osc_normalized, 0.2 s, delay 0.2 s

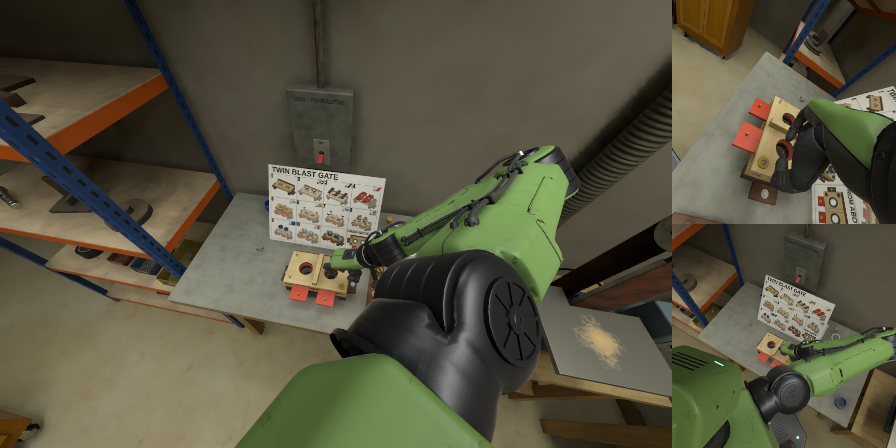R 285 -297 137, 0 0 -100, 93 37 0, 16, tips 17 25 106, 17 69 108, 7 43 74, -10 40 66. Base. Head -49 52. Camera 100 -57 775, 41 -47 -78, -75 -66 0

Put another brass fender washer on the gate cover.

[-0.048, -0.056, -0.071, 0.001, -0.002, -0.034, 0.66, 0.000, 0.000, 0.000, 0.000, 0.000, 0.000, 0.000, 0.000, 0.000, 0.000, 0.000, 0.000, 0.000, 0.000, 0.000, 0.000, 0.000]
